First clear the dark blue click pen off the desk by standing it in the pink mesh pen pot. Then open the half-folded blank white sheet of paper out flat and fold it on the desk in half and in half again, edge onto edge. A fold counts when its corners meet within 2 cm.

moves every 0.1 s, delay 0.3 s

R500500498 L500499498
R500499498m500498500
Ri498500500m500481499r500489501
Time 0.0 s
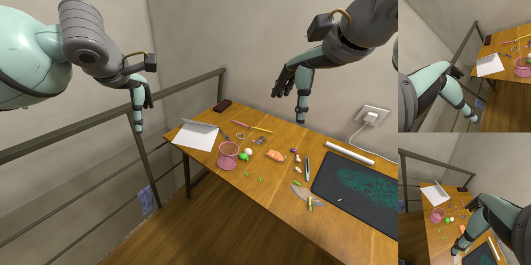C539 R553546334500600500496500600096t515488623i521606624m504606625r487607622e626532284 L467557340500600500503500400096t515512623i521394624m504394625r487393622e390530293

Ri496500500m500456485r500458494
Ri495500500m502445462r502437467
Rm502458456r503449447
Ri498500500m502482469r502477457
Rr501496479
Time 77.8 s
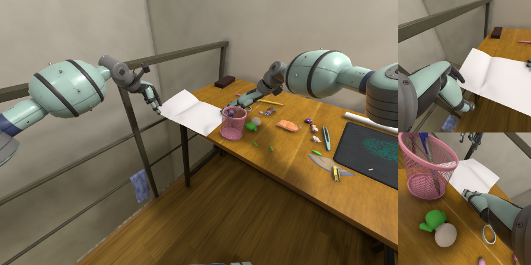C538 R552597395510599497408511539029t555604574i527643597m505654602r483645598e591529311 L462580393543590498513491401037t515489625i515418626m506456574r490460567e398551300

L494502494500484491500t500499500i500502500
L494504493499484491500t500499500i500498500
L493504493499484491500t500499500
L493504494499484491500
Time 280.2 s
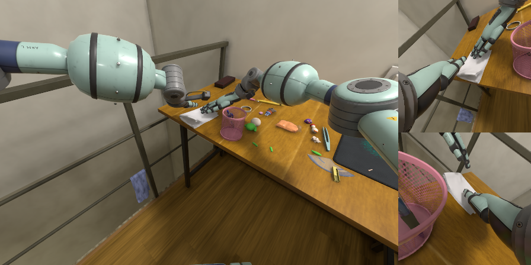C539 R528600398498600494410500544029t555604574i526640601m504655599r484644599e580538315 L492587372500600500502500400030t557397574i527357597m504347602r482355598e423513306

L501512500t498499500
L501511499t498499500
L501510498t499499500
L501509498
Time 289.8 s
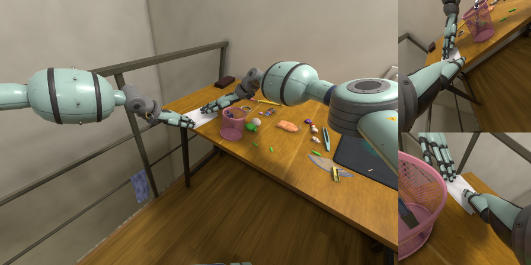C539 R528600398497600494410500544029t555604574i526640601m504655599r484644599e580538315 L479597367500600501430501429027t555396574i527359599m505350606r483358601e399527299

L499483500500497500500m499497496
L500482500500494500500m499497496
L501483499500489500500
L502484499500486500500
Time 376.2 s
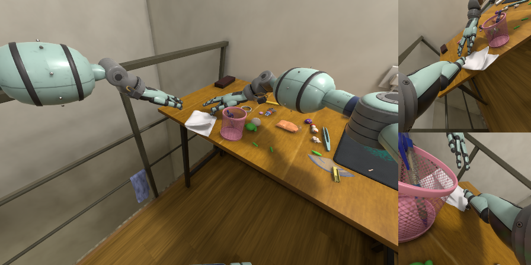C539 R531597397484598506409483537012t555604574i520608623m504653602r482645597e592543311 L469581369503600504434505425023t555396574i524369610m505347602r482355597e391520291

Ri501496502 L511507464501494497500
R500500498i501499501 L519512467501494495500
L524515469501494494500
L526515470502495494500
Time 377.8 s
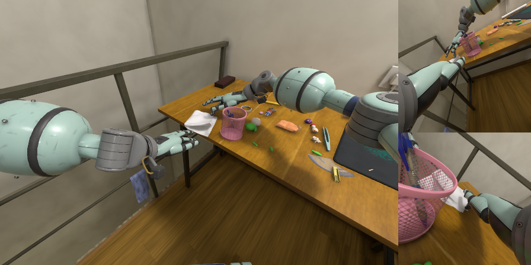C539 R530597398483598506409482537010t555604574i521604625m504653602r482645597e592543311 L488593331519597514456521413023t555396574i524369610m505347602r482355597e388531292

Ri499497501
Ri499498500 Li501496496
Ri499502499 L500500499i501495496
Ri499504498
Ri499507497
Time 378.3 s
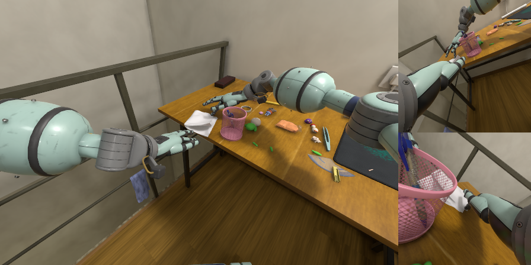C539 R530596398483598506409482537009t555604574i521603625m504653602r482645597e592543312 L489592331519597514456521413024t555396574i525368609m505347602r482355597e388531292

Ri500506498 Li500496496
Ri500506498 Li500496496
Ri502506498 Li500496496
Ri502502499 Li500496496
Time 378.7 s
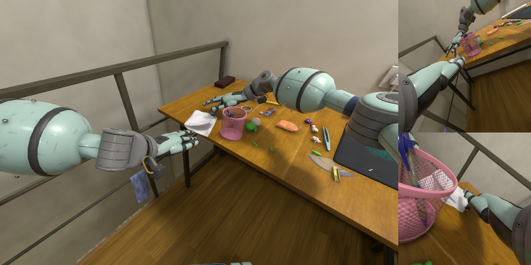C539 R530597397483598506409482536010t555604574i520606624m504653602r482645597e592543311 L489592331519597514456521413026t555396574i526365606m505347602r482355597e388531292

Ri501498501 Li501496496
Ri500496501 Li501496496
Ri499495502 Li501496495
Ri499493502 Li500496495
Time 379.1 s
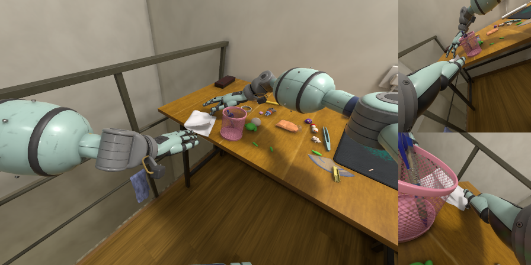C539 R530597397484598506409483537012t555604574i522609623m504653602r482645597e592543311 L489593331519597514456521413028t555396574i526360601m505347602r482355597e388531292

Ri499495502 Li500498497
Ri499494502 L502500499i499500500
Ri499494502 L505502501i500501501
R500501498 L509504503500499500500
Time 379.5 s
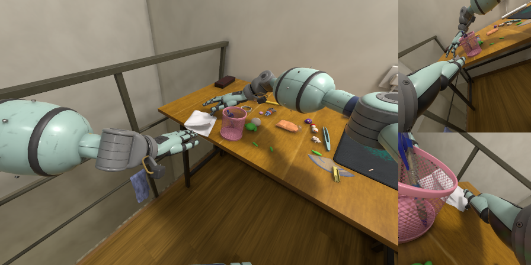C539 R530597398484598506409482536010t555604574i521606624m504653602r482645597e592543312 L489592331519597514456521413030t555396574i527356596m505347602r482355597e388531292

R499501498 L513506505501497500500
Ri500497501 L516507506501497500500
Ri501500500 L517508507501497500500
Ri502503499 L517508507501497499500e521506515
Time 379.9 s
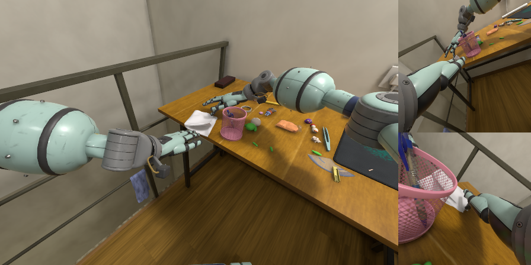C539 R530597398483598506409482536009t555604574i520604625m504653602r482645597e592543312 L492594332519597515458521412030t555396574i527357597m505347602r482355597e392533295

Ri502505498 L516508507501497499500e521505514
Ri502507498 L514507508e517506511
Ri501507497 L510506509500499500500e513508508
Ri500504498 L507505510e508508505
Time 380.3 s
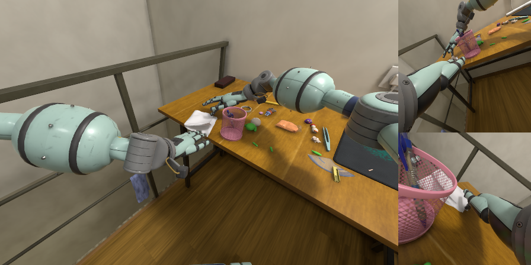C539 R530597398483598506409482537010t555604574i522605625m504653602r482645597e591543312 L499598336519597516462523410030t555396574i527357597m505347602r482355597e400535301

Ri498497501 L506503511
Ri498495502 L506504511
L507503511
Ri500495502 L506505510
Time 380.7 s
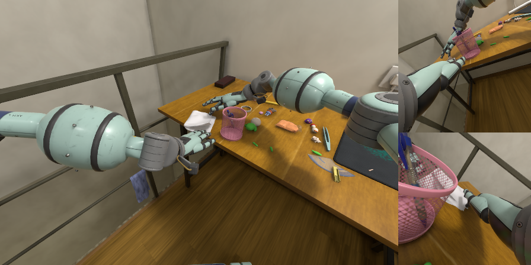C539 R530596398484598506409483537013t555604574i522611622m504653602r482645597e591542312 L502599340518597516463522410030t555396574i527357597m505347602r482355597e404536303

Ri500494502 L505505510
L504505507
L503506504
Ri500494502 L501506501
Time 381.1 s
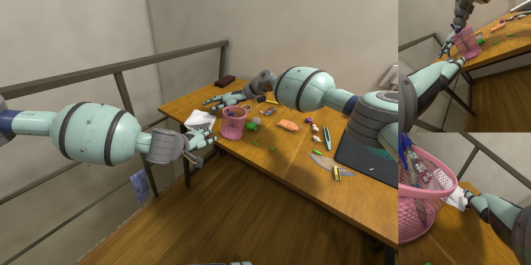C539 R530596398484598506409482537011t555604574i521607624m504653602r482645597e591542312 L505601345518597516463522410030t555396574i527357597m505347602r482355597e407537305

L500506500
Ri501494502 L500505499
L500504499
Ri501494502
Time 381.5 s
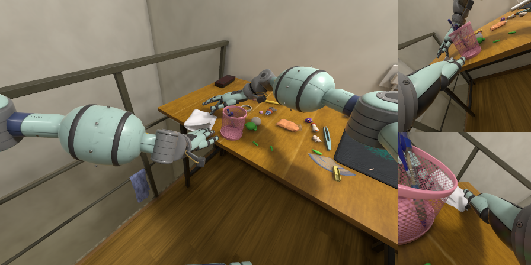C539 R530596398483598506409482537010t555604574i521605624m504653602r482645597e591542312 L505604346519597517463523410030t555396574i527357597m505347602r482355597e408540305

hold
Ri500494502
Ri499496501
Ri499498500
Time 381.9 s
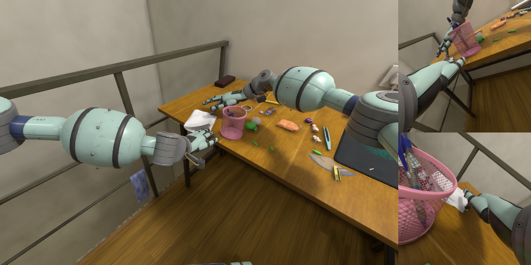C539 R530596398483598506409482537009t555604574i522604625m504653602r482645597e591542312 L506604347519597518463524410030t555396574i527357597m505345600r482354596e408541306

Ri499501499
Ri499505498
R501502498500501499500i500506498
L498502500499501501500
R501501499500501499500i501506498 L495502502499503501500
R500500500500501499500i502503499 L492501504499504500500
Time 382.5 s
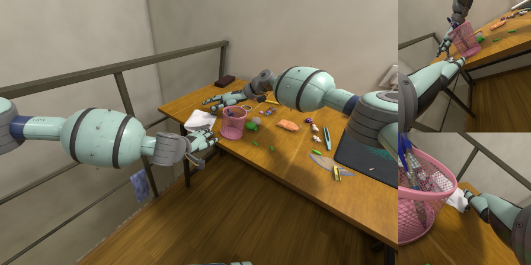C539 R530596398483598506409482537009t555604574i520604625m504653602r482645597e592542312 L506604347519597518463524410030t555396574i527357597m505345600r482354596e408541306

R500499501500502499500i502500500 L491501506499505500500
R500499501i501496502 L490501506498505500500
R501499500500502500500i500495502 L490501507498505501500
R501499500500502500500i499495502 L490502507499506501500
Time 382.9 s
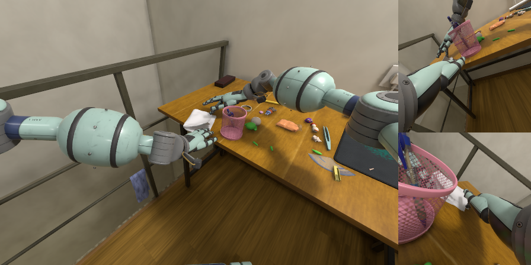C539 R530596398484598506409483538013t555604574i522610623m504653602r482645597e591542312 L504604348519597517459524412030t555396574i527357597m505345600r483353596e404540304

R501499500500502500500i498495502 L490502507499506500500
R501500501500502499500i497494502 L490502507498505500500
R501500501500502499500 L489501508498505500500
R501500501500502499500 L490501508498505501500r499502502
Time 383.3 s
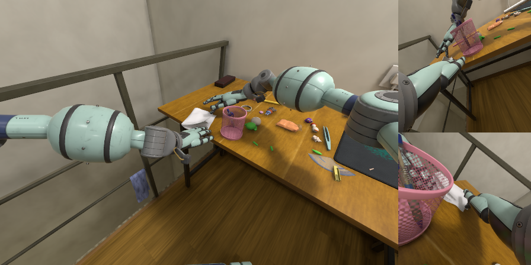C539 R531596400484598507410482541011t555604574i522606624m504653602r482645597e591542312 L500605351520597516451524416031t555396574i527357597m505345600r483353596e401539302

R501501500500502500500i499497501 L490502507499505501500
R501501500500502500500i501500500 L491502507499505500500
R502501500i502502499 L492502506499504500500
R501500500500501499500i503504499 L494501504
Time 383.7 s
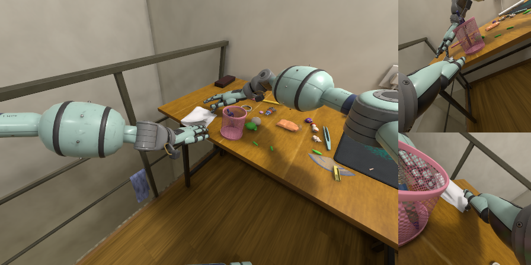C539 R531596401484598507411483543009t555604574i520603625m504653602r482645597e590542312 L496604354521597514445523420031t555396574i527357597m505345600r483353596e398536300

R501500499500501499500i503506498 L497501502498501501500
L499501500
Ri500505498
Ri498499500
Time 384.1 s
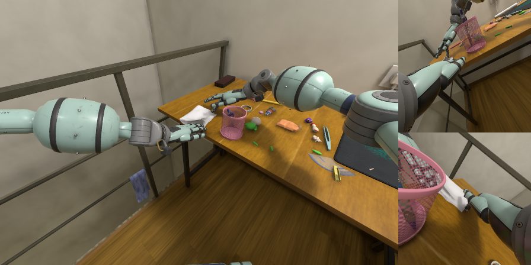C539 R531596402484598508412482544010t555604574i522605625m504653602r482645597e590542312 L493604357522597513441524423030t555396574i527357597m506345600r483354596e397534299

Ri498497501 L500502498
Ri499496501
R500499497
R500498496i500497501
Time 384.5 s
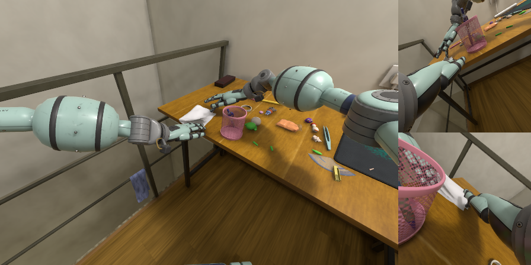C539 R531596402484598508412483545012t555604574i522609623m504653602r482645597e590542312 L493604357522597512441523423030t555396574i527357597m505345600r483354596e397534299

R500497496i499495502
hold
Ri500498501
Ri500502499
